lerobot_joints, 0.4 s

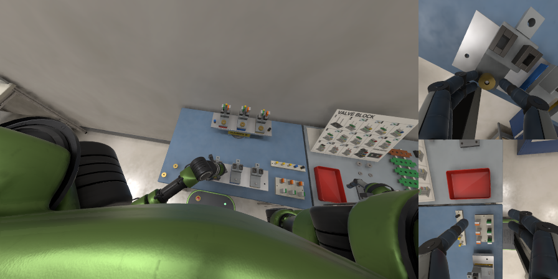R joints 77 2 131 44 -108 120, 241 -570 257, 7 -16 -98, -100 -6 -6, 69, tips 0 -44 146, 12 42 147, -12 42 147. L joints -46 -27 128 12 -64 161, 257 6 99, 0 0 -100, 45 -89 0, 37, tips 0 28 146, 12 -26 146, -12 -26 147. Torso joints 759. Base. Camera 92 10 884, 43 8 -90, 19 -98 0
{"right_j1.pos": 77.0, "right_j2.pos": 1.8, "right_j3.pos": 131.2, "right_j4.pos": 44.0, "right_j5.pos": -108.4, "right_j6.pos": 120.0, "right_grip.pos": 55, "right_thumb_x.pos": 0.0, "right_thumb_y.pos": -44.1, "right_thumb_z.pos": 145.8, "right_index_x.pos": 11.5, "right_index_y.pos": 42.5, "right_index_z.pos": 146.6, "right_middle_x.pos": -11.5, "right_middle_y.pos": 42.4, "right_middle_z.pos": 146.7, "left_j1.pos": -46.2, "left_j2.pos": -26.6, "left_j3.pos": 128.5, "left_j4.pos": 12.2, "left_j5.pos": -63.5, "left_j6.pos": 161.2, "left_grip.pos": 29, "left_thumb_x.pos": 0.0, "left_thumb_y.pos": 27.6, "left_thumb_z.pos": 145.8, "left_index_x.pos": 11.5, "left_index_y.pos": -25.9, "left_index_z.pos": 146.3, "left_middle_x.pos": -11.5, "left_middle_y.pos": -26.4, "left_middle_z.pos": 146.5, "t1.pos": 759.1, "forward.pos": 0.0, "left.pos": 0.0, "turn_left.pos": 0.0}

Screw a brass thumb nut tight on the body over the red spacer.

{"right_j1.pos": 77.0, "right_j2.pos": 1.8, "right_j3.pos": 131.2, "right_j4.pos": 44.0, "right_j5.pos": -108.4, "right_j6.pos": 120.0, "right_grip.pos": 55, "right_thumb_x.pos": 0.0, "right_thumb_y.pos": -44.1, "right_thumb_z.pos": 145.8, "right_index_x.pos": 11.5, "right_index_y.pos": 42.8, "right_index_z.pos": 146.7, "right_middle_x.pos": -11.5, "right_middle_y.pos": 42.7, "right_middle_z.pos": 146.7, "left_j1.pos": -46.3, "left_j2.pos": -26.7, "left_j3.pos": 128.5, "left_j4.pos": 12.1, "left_j5.pos": -63.4, "left_j6.pos": 161.2, "left_grip.pos": 26, "left_thumb_x.pos": 0.0, "left_thumb_y.pos": 23.1, "left_thumb_z.pos": 145.8, "left_index_x.pos": 11.5, "left_index_y.pos": -22.0, "left_index_z.pos": 146.2, "left_middle_x.pos": -11.5, "left_middle_y.pos": -22.5, "left_middle_z.pos": 146.5, "t1.pos": 759.1, "forward.pos": 0.0, "left.pos": 0.0, "turn_left.pos": 0.0}
